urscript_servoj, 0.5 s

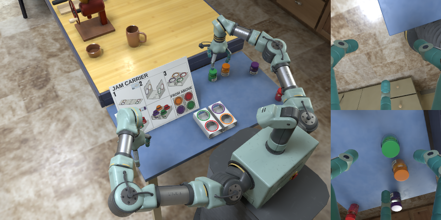R joints 104 35 -98 58 -120 118 -132, 618 -317 975, -1 1 -100, 42 -91 -1, 96, tips 0 -56 147, 48 28 147, -49 28 147. L joints 138 63 -120 111 -106 117 -85, 402 360 1038, 0 0 -100, 1 -100 0, 96, tips 0 56 147, 48 -28 147, -48 -28 147. Torso joints 281. Base. Camera -185 633 2143, 49 -36 -79, -62 -78 -3
servoj([1.8183, 0.6041, -1.7154, 1.0098, -2.0888, 2.0679, -2.3049]) # right
rq_move(82) # right
set_thumb([0.000, -0.056, 0.147]) # right
set_index([0.048, 0.028, 0.147]) # right
set_middle([-0.049, 0.028, 0.147]) # right
servoj([2.4135, 1.0984, -2.1010, 1.9414, -1.8466, 2.0455, -1.4795]) # left
rq_move(83) # left
set_thumb([0.000, 0.056, 0.147]) # left
set_index([0.048, -0.028, 0.147]) # left
set_middle([-0.048, -0.028, 0.147]) # left
set_torso([0.281])
set_base([0.000, 0.000, 0.0000])

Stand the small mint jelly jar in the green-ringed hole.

servoj([1.7751, 0.5672, -1.6994, 0.9459, -2.0964, 2.0266, -2.2336]) # right
rq_move(82) # left
set_index([0.049, -0.028, 0.147]) # left
set_base([0.000, 0.000, 0.0001])
